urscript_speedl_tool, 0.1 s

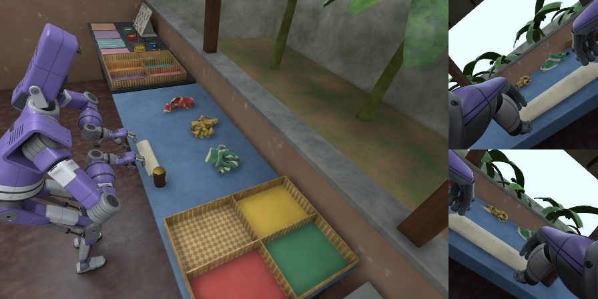R -353 974 926, 43 87 22, 78 -48 40, 32, tips 15 23 124, 21 70 125, 4 70 125, -12 71 122. L -436 974 1089, 43 87 22, -78 49 -40, 32, tips 15 -23 124, 21 -71 126, 4 -70 125, -13 -71 122. Base. Camera 1025, 7 66 75, 99 -11 0

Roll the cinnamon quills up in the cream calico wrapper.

speedl(in_tool([0.002, 0.003, -0.006, 0.00, 0.00, 0.00]), a=5) # right
rq_move(171) # right
set_thumb([0.000, 0.000, 0.000]) # right
set_index([0.000, 0.000, 0.000]) # right
set_middle([0.000, 0.000, 0.000]) # right
set_ring([0.000, 0.000, 0.000]) # right
speedl(in_tool([0.009, -0.006, -0.005, 0.00, 0.00, 0.00]), a=5) # left
rq_move(169) # left
set_thumb([0.000, 0.000, 0.000]) # left
set_index([0.000, 0.000, 0.000]) # left
set_middle([0.000, 0.000, 0.000]) # left
set_ring([0.000, 0.000, 0.000]) # left
set_base([0.000, 0.000, 0.00])
